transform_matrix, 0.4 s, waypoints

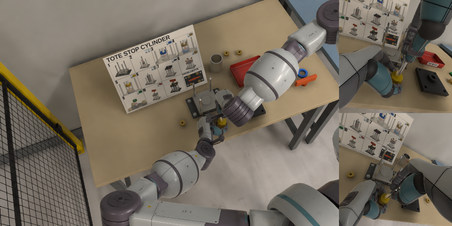R 597 65 137, 0 3 -100, 90 -44 -1, 2, tips 20 46 153, 33 67 154, 8 70 154. L 599 71 33, 3 -76 -65, -100 -4 0, 22, tips 22 -29 153, 22 -86 155, 9 -56 79. Base. Camera 121 444 1350, 44 -14 -89, -52 -85 -12
right matrix: 0.445 0.896 0.002 0.597 0.895 -0.445 0.026 0.065 0.024 -0.010 -1.000 0.137; gripper: 0.002; thumb: 0.020 0.046 0.153; index: 0.033 0.067 0.154; middle: 0.008 0.070 0.154
left matrix: 0.024 -0.999 0.030 0.599 -0.651 -0.038 -0.758 0.071 0.759 -0.001 -0.651 0.033; gripper: 0.022; thumb: 0.022 -0.029 0.153; index: 0.022 -0.086 0.155; middle: 0.009 -0.056 0.079
base: 0.000 0.000 0.000

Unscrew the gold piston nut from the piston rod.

right matrix: 0.898 0.441 -0.003 0.597 0.441 -0.898 -0.006 0.064 -0.005 0.004 -1.000 0.137; gripper: 0.000; thumb: 0.028 0.068 0.145; index: 0.031 0.057 0.150; middle: 0.008 0.058 0.148
left matrix: 0.025 -0.999 0.029 0.598 -0.651 -0.038 -0.758 0.070 0.759 0.000 -0.652 0.032; gripper: 0.007; thumb: 0.022 -0.051 0.147; index: 0.026 -0.062 0.148; middle: 0.009 -0.055 0.080
